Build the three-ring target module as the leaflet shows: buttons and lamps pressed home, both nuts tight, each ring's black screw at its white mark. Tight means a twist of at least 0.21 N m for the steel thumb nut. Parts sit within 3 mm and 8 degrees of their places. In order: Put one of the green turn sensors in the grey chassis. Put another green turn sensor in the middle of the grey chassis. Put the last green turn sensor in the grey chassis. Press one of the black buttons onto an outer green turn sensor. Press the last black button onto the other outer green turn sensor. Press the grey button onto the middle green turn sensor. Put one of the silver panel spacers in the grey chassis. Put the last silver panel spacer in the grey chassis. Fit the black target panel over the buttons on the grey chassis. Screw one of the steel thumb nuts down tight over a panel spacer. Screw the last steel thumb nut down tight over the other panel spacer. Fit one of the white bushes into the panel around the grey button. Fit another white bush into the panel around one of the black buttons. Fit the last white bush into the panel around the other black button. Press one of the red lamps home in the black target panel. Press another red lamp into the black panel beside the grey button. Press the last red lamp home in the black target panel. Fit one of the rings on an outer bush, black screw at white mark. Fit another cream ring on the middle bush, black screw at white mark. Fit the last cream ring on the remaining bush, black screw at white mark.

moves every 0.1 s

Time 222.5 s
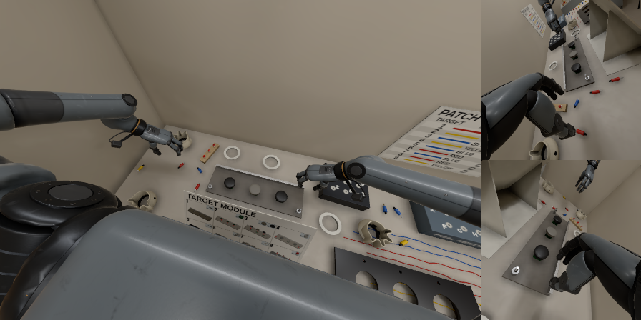C557 R568653311496600500409497542040t517519624i526574624m506575625r487540567e622558240 L419642348499600497400499492070t517496624i527410625m506410625r487460566e381539285 E517557

R534498492499505500500
R525498495499504500500
R516499496
R508500498500501500500
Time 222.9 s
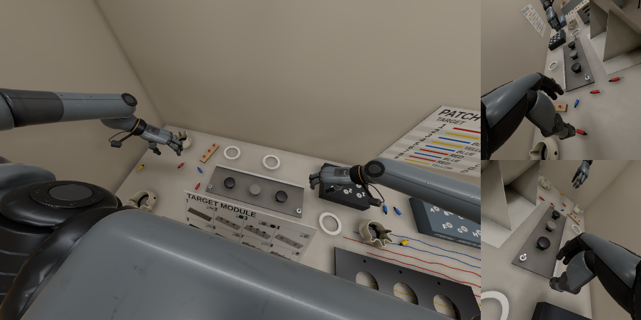C557 R578653309496600499411497546040t517519624i526574624m506575625r487540567e624554234 L419641348499600497400499492070t517496624i527410625m506410625r487460566e381538285 E517557

R503500500
hold
R500500500
hold
R499500500
R497500500
R494501501500500501500
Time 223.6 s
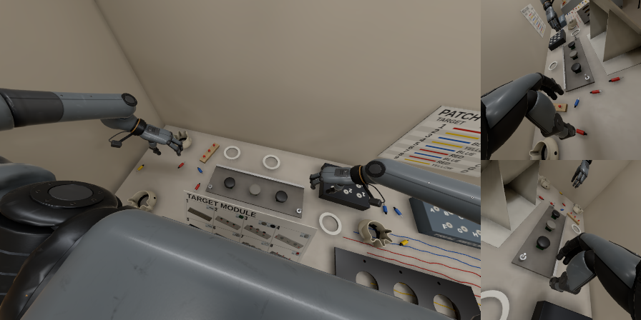C557 R577653309496600500411497546040t517519624i526574624m506575625r487540567e624554234 L419641348499600497400499492070t517496624i527410625m506410625r487460566e381538285 E517557

R490502502500500503500e500510499
R487502502501501504500e499515496
R485502501501501504500e499516495
R485502503501501504500e498518496
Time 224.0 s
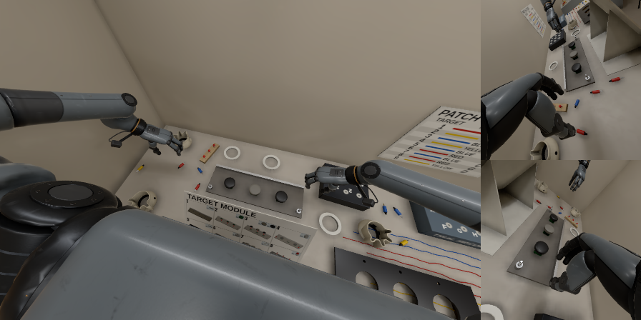C557 R572653310491600501412492547040t517519624i526574624m506575625r487540567e623560233 L419641348499600498400499492070t517496624i527410625m506410625r487460566e381538285 E517557

R483503503500502505500e498523493
R483501504501504506500e497523491
R485501503502505507500e496525487
R488499503502506507500e494527484
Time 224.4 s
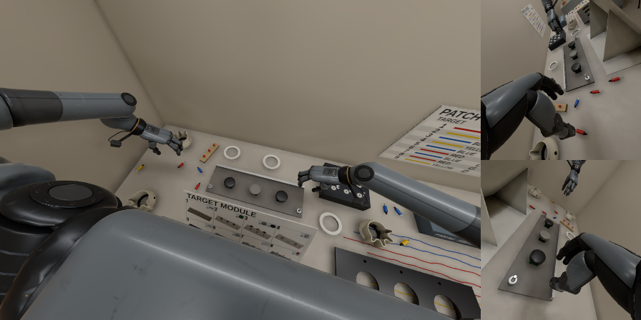C557 R565654312482598502416484551040t517519624i526574624m506575625r487540567e622569229 L419641348499600497400499492070t517496624i527410625m506410625r487460566e381538284 E517557

R492499503501508507500e492529481
R497499503501510507500e491529477
R504499502502512507500e489528473
R513499500501513507500e487526469
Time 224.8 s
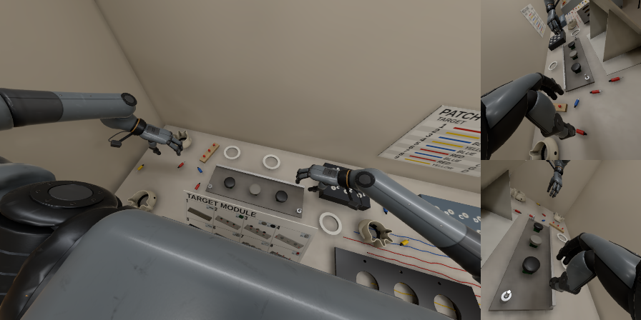C557 R563653313473596508426474563040t517519624i526574624m506575625r487540567e618582219 L419641348499600497400499492070t517496624i527410625m506410625r487460566e381538285 E517557

R522500496500515506500e485524466
R530502492500518504500e483521462
R538504487499519503500e481517460
R545505480498520502500e479514459
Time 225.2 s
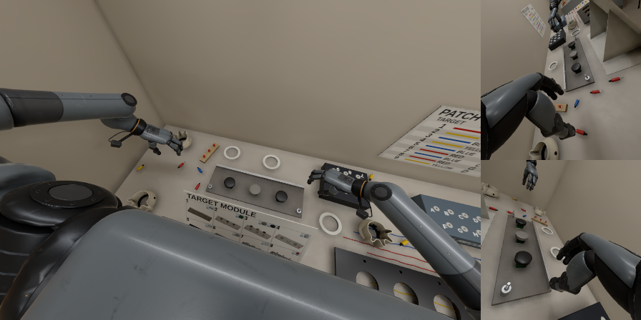C557 R573653311469594514444470577040t517519624i526574624m506575625r487540567e610591203 L419641348499600497400499492070t517496624i527410625m506410625r487460566e381538285 E517557

R552507473497521501500e478510457
R557508466496522499500e477505457
R559508458495522498500e476501458
R559507451494521497500e475497460
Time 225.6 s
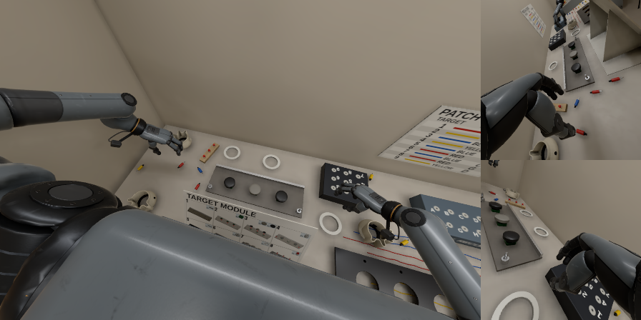C557 R600656296474595519476475594040t517519624i526574624m506575625r487540567e600594184 L419641348499600497400499492070t517496624i527410625m506410625r487460566e381538285 E517557

R558505445493520496500e475493463
R555502442492520495500e476490466
R550500440492519495500e478489468
R545497441493516495500
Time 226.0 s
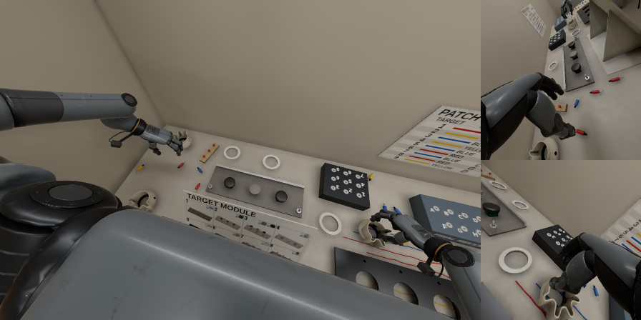C557 R624658270485598515505486599040t517519624i526574624m506575625r487540567e589590168 L419641348499600497400499492070t517496624i527410625m506410625r487460566e381538285 E517557

R539495444493514494500e481487477
R533494449493513495500
R526493456494511495500
R520493464495508496500
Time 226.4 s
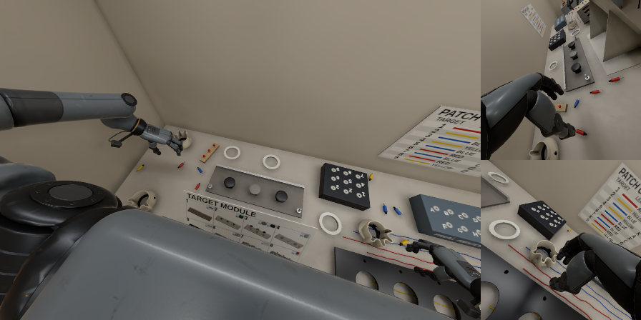C557 R639655247495600507524494597040t517519624i526574624m506575625r487540567e582584159 L419641348499600497400499492070t517496624i527410625m506410625r487460566e381538285 E517557

R515494473496506497500
R509496483497504498500e494498495
R504499492
hold
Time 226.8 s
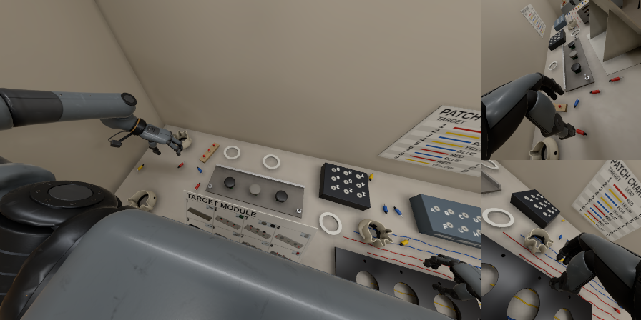C557 R644653239499600503530497595040t517519624i526574624m506575625r487540567e579582156 L419641348499600497400499492070t517496624i527410625m506410625r487460566e381538285 E517557

hold
hold
hold
R500505500t500497500i500503500m500503500
R500511500t500492500i501509500m500508500
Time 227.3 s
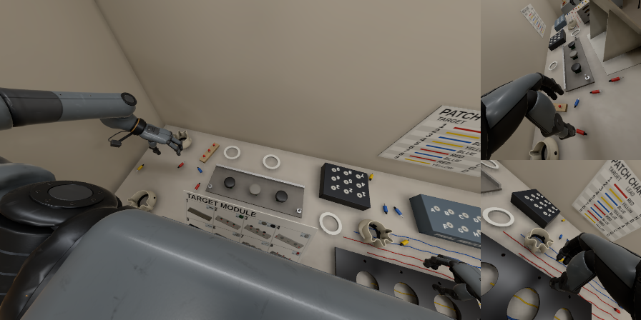C557 R644654239499600503530498595040t517518624i526575624m506575625r487540567e579582156 L419641348499600497400499492070t517496624i527410625m506410625r487460566e381538285 E517557

R500517500t500487500i501513500m500513500
R501522501
R501524500
R500523500
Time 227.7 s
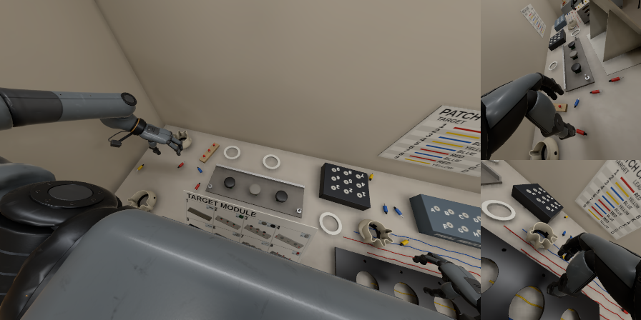C557 R644663239498600503530498595065t517506624i527587625m506588625r487540567e580586159 L419641348499600497400499492070t517496624i527410625m506410625r487460566e381538285 E517557

R499520500
R499517500
R500513499
R500508500
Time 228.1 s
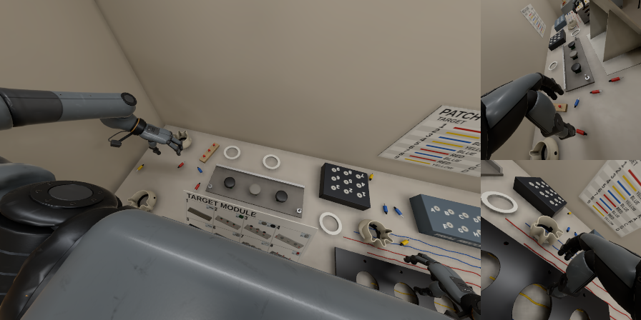C557 R644670239498600503530498595066t517505624i527588624m506588625r487540567e580589161 L419641348499600497400499492070t517496624i527410625m506410625r487460566e381538285 E517557

R500504500
hold
hold
hold
R499503500
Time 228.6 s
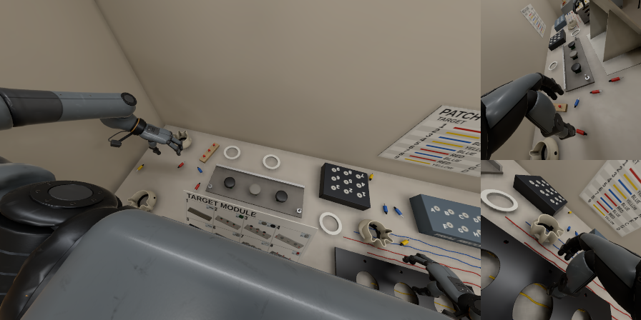C557 R644672239499600503530498595066t517505624i527588624m506588625r487540567e580590161 L419641348499600497400499492070t517496624i527410625m506410625r487460566e381538285 E517557

R499506500
R499510500
R500512500
R500512500
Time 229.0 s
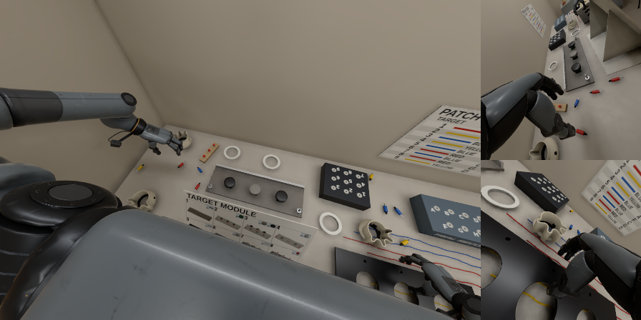C557 R644676239499600503530498595066t517505624i527588624m506588625r487540567e580591163 L419641348499600497400499492070t517496624i527410625m506410625r487460566e381538285 E517557

R499510500
R499507500
R500504500
R500502500
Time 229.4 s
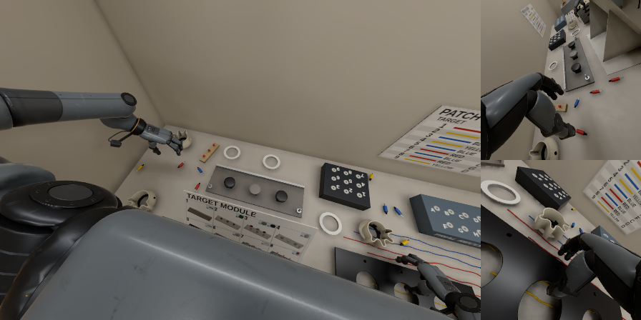C557 R644679239499600503530498595066t517505624i527588624m506588625r487540567e580593164 L419641348499600497400499492070t517496624i527410625m506410625r487460566e381538285 E517557

hold
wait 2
R500500500
R500502500
R500503500
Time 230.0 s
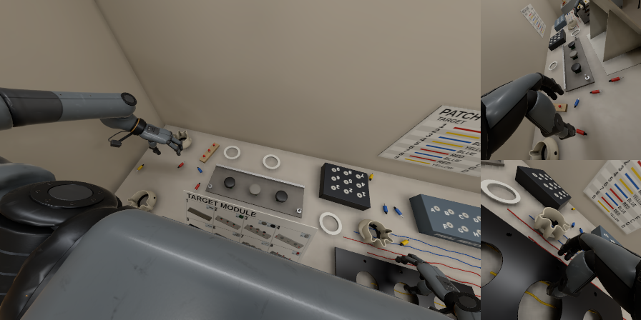C557 R644680239499600503530498595066t517505624i527588624m506588625r487540567e580593164 L419641348499600497400499492070t517496624i527410625m506410625r487460566e381538285 E517557

R500504500
R500505500
R500505500
R500505500
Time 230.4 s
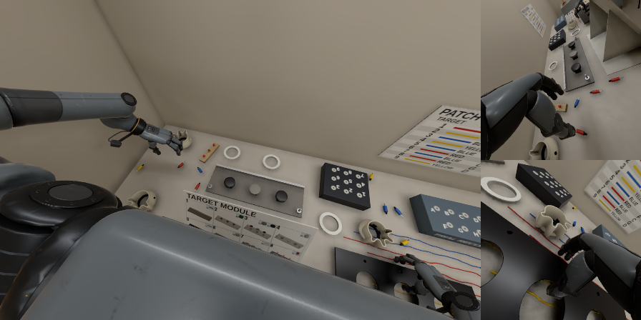C557 R644682239498600503530498595066t517505624i527588624m506588625r487540567e580594165 L419641348499600497400499492070t517496624i527410625m506410625r487460566e381538285 E517557

R500504500
R500502500
R501502500
hold
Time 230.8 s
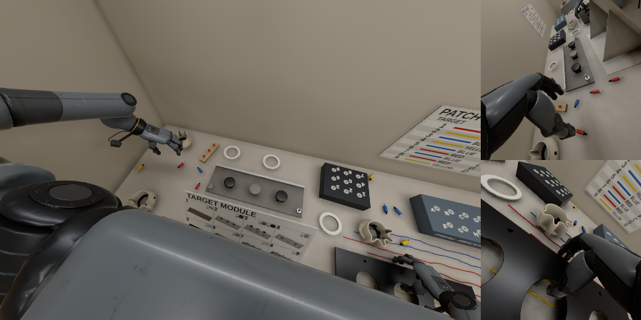C557 R644683239499600503530498595066t517505624i527588624m506588625r487540567e580595165 L419641348499600497400499492070t517496624i527410625m506410625r487460566e381538285 E517557

hold
hold
Rt500505500i499494500m500495500
hold
Rt500505500m500495500
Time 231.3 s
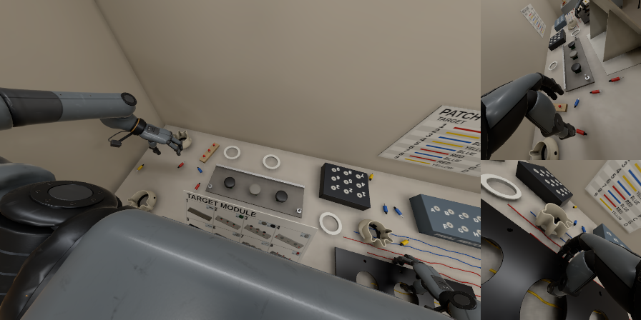C557 R644683239499600503530498595058t517509624i527583625m506584625r487540567e580595165 L419641348499600497400499492070t517496624i527410625m506410625r487460566e381538285 E517557

Rt500504500i499495500m500495500
Rt500504500i500495500m500495500
Rt500504500i500495500m500495500
Rt500501500i500499500m500499500
Rt501514499i500494500m500494499r500500498
Rt502529495i499487498m500487497r500500497
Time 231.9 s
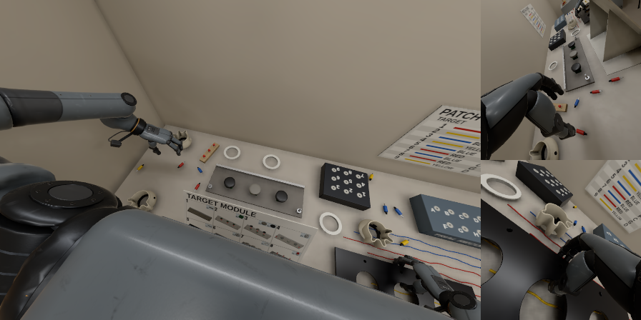C557 R644683239499600503530498595051t517512624i527580625m506580625r487540566e580595165 L419641348499600497400499492070t517496624i527410625m506410625r487460566e381538285 E517557

Rt503538490i499481497m500482495
Rr500500497
Rt503538489i498478496m500480494r500500497
hold
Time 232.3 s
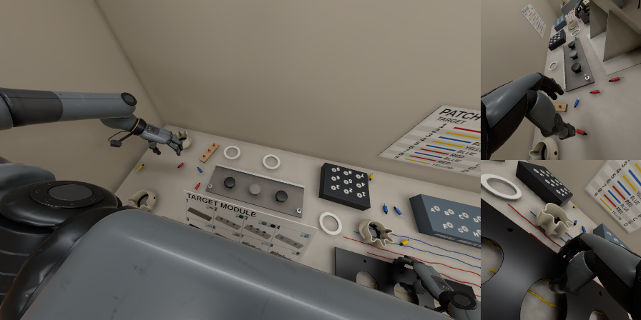C557 R644683239499600503530498595048t517515624i526579625m506579625r487540562e580595165 L419641348499600497400499492070t517496624i527410625m506410625r487460566e381538285 E517557

Rr500500497
hold
hold
R500499500t504538489r500501497
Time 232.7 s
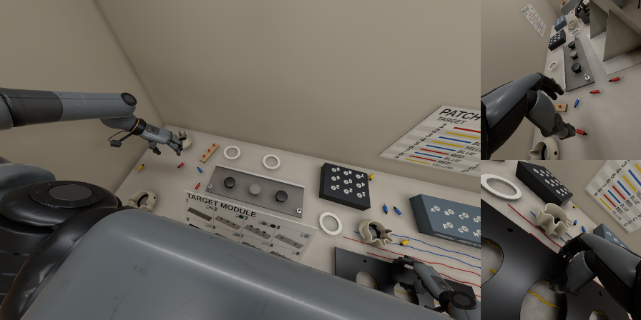C557 R644683239499600503530498595048t516514624i526579625m506579625r487540560e580595165 L419641348499600497400499492070t517496624i527410625m506410625r487460566e381538285 E517557

hold
R500498500
R500496500
R500495500r500501499
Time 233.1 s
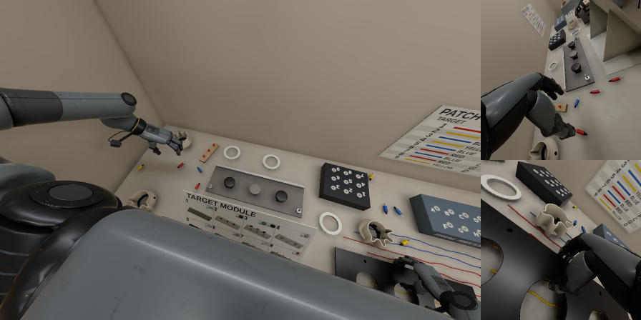C557 R644683239498600503530498595048t517514624i526579625m506579625r487541557e580594165 L419641348499600497400499492070t517496624i527410625m506410625r487460566e381538285 E517557

R500494500
R500493500
R500493500
R500494500
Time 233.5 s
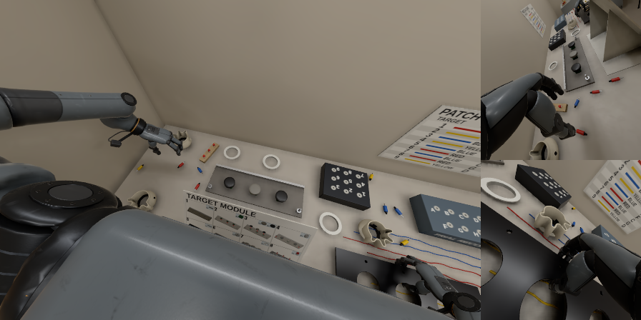C557 R644681239499600504530497595048t516514624i526578625m506579624r486542556e580594164 L419641348499600497400499492070t517496624i527410625m506410625r487460566e381538285 E517557

R499492500
R499493500
R500495500
hold
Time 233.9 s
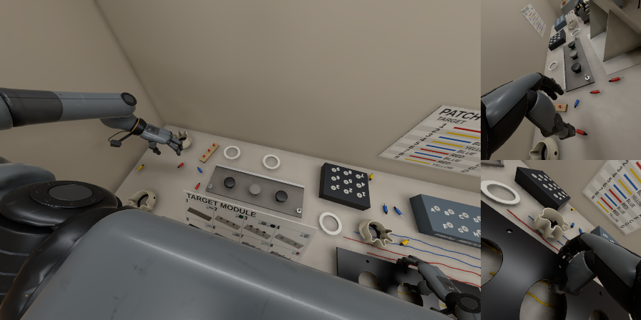C557 R644679239499600504530497595048t516514624i526578625m506579624r486542556e580593164 L419641348499600497400499492070t517496624i527410625m506410625r487460566e381538285 E517557

hold
hold
hold
hold
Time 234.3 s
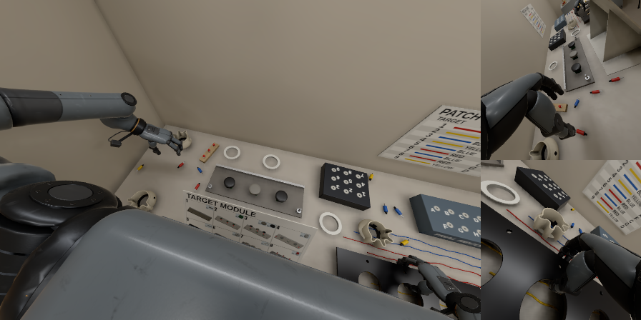C557 R644679239499600504530497595048t516514624i526578625m506579624r486542556e579593164 L419641348499600497400499492070t517496624i527410625m506410625r487460566e381538285 E517557

R499490500498500501500
R500482500
R500474499499500500500
R499469499
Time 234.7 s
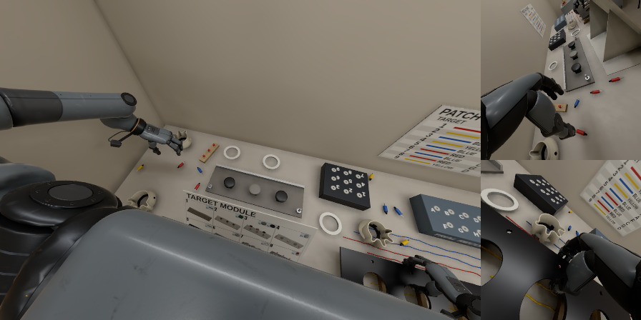C557 R644673239498600503530498595048t516514624i526578625m506579624r486542556e579590161 L419641348499600497400499492070t517496624i527410625m506410625r487460566e381538285 E517557

R498469502
R496473506
R495477512
R494481517
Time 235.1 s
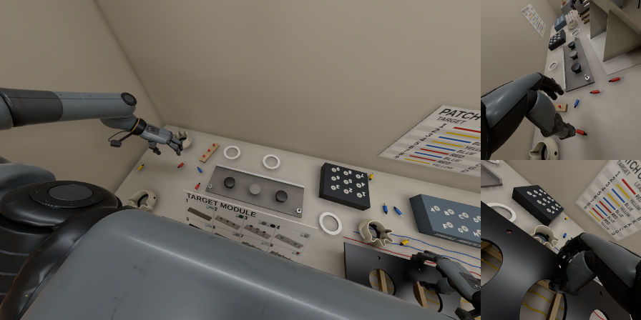C557 R642660242499600503530498595048t516514624i526578625m506579624r486542556e579586159 L419641348499600497400499492070t517496624i527410625m506410625r487460566e381538285 E517557

R492487521
R491492524
R490495528
R489497529
